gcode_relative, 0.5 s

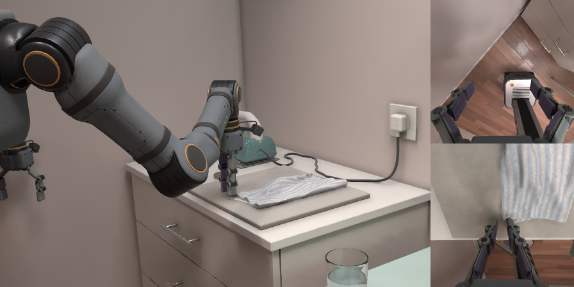R 513 -382 890, 4 3 -100, -76 -65 -5, 20. L 532 216 833, 0 0 -100, 0 -100 0, 106. Camera -759 -712 1312, 94 26 -23, 25 -96 -7

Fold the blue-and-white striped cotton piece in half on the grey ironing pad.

T1 G91 G1 X3.0 Y4.0 Z11.8
